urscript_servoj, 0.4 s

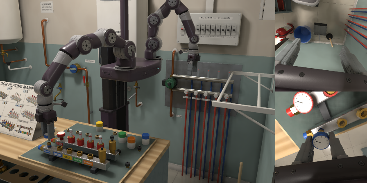R joints 101 62 25 50 0 44 -1, -42 -691 985, 0 1 -100, 98 -17 0, 38. L joints 15 2 33 120 0 26 -15, 322 256 1154, 0 0 -100, 0 100 0, 94. Torso joints 912. Base. Camera 847 -1416 1505, -48 83 -28, 87 50 0
servoj([1.7699, 1.0814, 0.4344, 0.8705, -0.0026, 0.7595, -0.0220]) # right
rq_move(152) # right
servoj([0.2608, 0.0290, 0.5694, 2.0915, 0.0040, 0.4534, -0.2645]) # left
rq_move(0) # left
set_torso([0.912])
set_base([0.000, 0.000, 0.0000])

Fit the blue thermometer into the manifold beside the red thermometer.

servoj([1.7713, 1.0950, 0.4336, 0.8617, -0.0028, 0.7505, -0.0231]) # right
rq_move(178) # right
servoj([0.2588, 0.0286, 0.5695, 2.0919, 0.0018, 0.4531, -0.2604]) # left
set_base([0.000, 0.000, 0.0002])
